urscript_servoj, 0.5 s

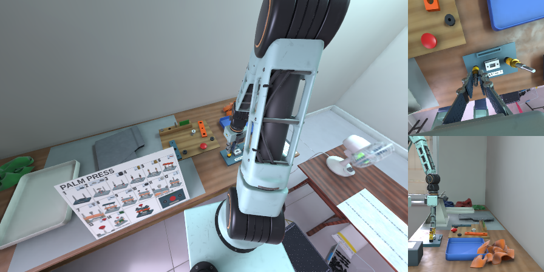R joints 18 27 -1 130 0 23 -30, 375 -117 97, 0 0 -100, 19 -98 0, 16. Torso joints 406. Base. Camera -6 119 736, 62 -13 -78, -21 -98 0
servoj([0.3147, 0.4737, -0.0099, 2.2657, 0.0016, 0.3987, -0.5150])
rq_move(225)
set_torso([0.406])
set_base([0.000, 0.000, 0.0000])

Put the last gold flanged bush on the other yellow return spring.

servoj([0.3186, 0.4815, -0.0074, 2.2645, 0.0030, 0.3928, -0.5181])
rq_move(255)
set_base([0.000, 0.000, 0.0001])
